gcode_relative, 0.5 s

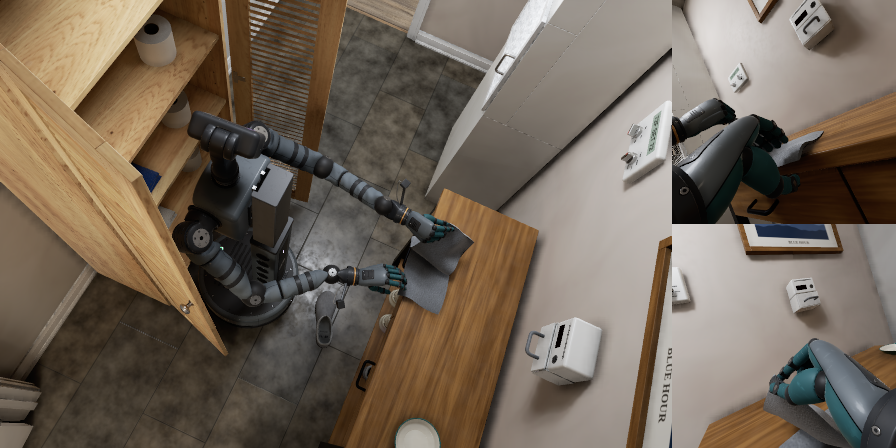R -626 -214 973, -87 -39 -29, -49 68 54, 0, tips 21 35 126, 18 52 126, 6 45 62, -10 43 56, -22 42 51. L -554 -2 828, -78 -18 -60, 52 33 -79, 52, tips 15 -14 125, 21 -80 125, 4 -80 126, -13 -81 122, -27 -83 109. Camera -346 549 2402, 4 -39 -92, -91 -39 13

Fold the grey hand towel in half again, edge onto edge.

T1 G91 G1 X0.0 Y0.0 Z0.0 A0.0 B0.0 C0.0 S0.1
T2 G91 G1 X-29.0 Y-4.2 Z-16.3 A-0.3 B2.4 C0.1 S49.0
T2 M100 (thumb) 0.0 -2.2 0.0
T2 M100 (index) 0.0 2.2 0.0
T2 M100 (middle) 0.0 2.1 0.0
T2 M100 (ring) 0.0 2.2 0.0
T2 M100 (little) 0.0 2.2 0.3
